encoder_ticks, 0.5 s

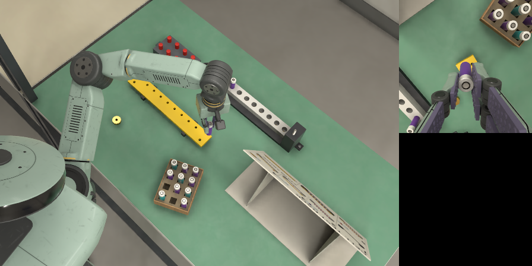R joints -29 112 70 100 64 105 55, 631 -198 186, -1 0 -100, -73 69 1, 16. Torso joints 611. Base. Camera 86 -452 1367, 38 20 -90, 53 -85 3
1716,3319,2840,3182,2772,3244,2676,16,611,0,0,2048

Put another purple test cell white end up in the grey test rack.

1810,3305,2952,2914,2866,3237,2714,11,611,0,0,2048
